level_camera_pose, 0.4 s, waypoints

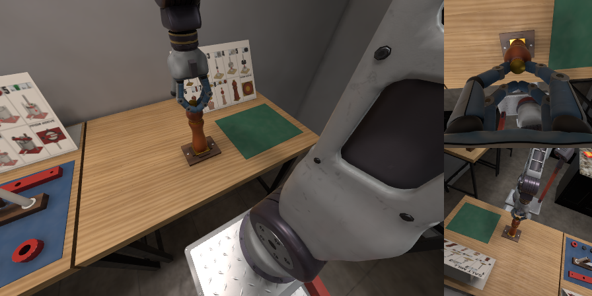R -81 251 385, 0 100 0, 91 0 42, 19, tips 18 -17 146, 18 18 146, -18 6 142, -18 -6 143. Camera 483, 0 76 65, 100 0 0
R480563346500600500591500542019t500500500i500500500m500500500r500500500

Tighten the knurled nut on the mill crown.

R478563346500600500599500510004t500515494i497480492m500492496r500508496
